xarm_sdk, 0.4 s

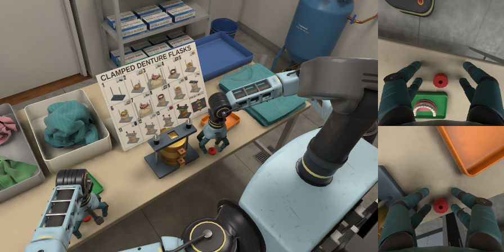R 436 -148 21, 1 -1 -100, -47 -88 0, 39, tips 19 -29 131, 19 26 131, -19 28 131, -19 -28 131. L 442 356 21, 1 0 -100, -17 99 0, 78, tips 19 49 132, 19 -45 133, -19 -46 133, -19 47 133. Base. Camera -21 401 900, 50 -46 -74, -62 -78 7
right.set_servo_cartesian([435.8, -148.4, 20.6, 179.9, -0.6, -28.3])
right.set_gripper_position(298)
right.move_thumb(18.6, -29.2, 131.2)
right.move_index(18.6, 26.1, 131.0)
right.move_middle(-18.6, 28.0, 131.0)
right.move_ring(-18.6, -28.1, 131.2)
left.set_servo_cartesian([442.1, 355.7, 20.6, 179.9, 0.5, -170.2])
left.set_gripper_position(594)
left.move_thumb(18.6, 48.9, 132.5)
left.move_index(18.6, -45.3, 133.1)
left.move_middle(-18.6, -46.4, 132.9)
left.move_ring(-18.6, 46.5, 132.9)
base.move(0.0, 0.0, 0.0)

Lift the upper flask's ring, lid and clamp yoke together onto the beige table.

right.set_servo_cartesian([433.6, -151.1, 98.2, 180.0, 0.0, -50.6])
right.set_gripper_position(378)
right.move_thumb(18.6, -33.5, 131.7)
right.move_index(18.6, 33.0, 131.2)
right.move_middle(-18.6, 34.0, 131.0)
right.move_ring(-18.6, -34.0, 131.6)
left.set_servo_cartesian([449.3, 315.3, 77.1, 179.9, 0.0, -180.1])
left.set_gripper_position(761)
left.move_thumb(18.6, 58.1, 130.7)
left.move_index(18.6, -58.3, 131.0)
left.move_middle(-18.6, -58.7, 130.7)
left.move_ring(-18.6, 58.5, 130.8)
base.move(0.0, 0.1, 0.0)
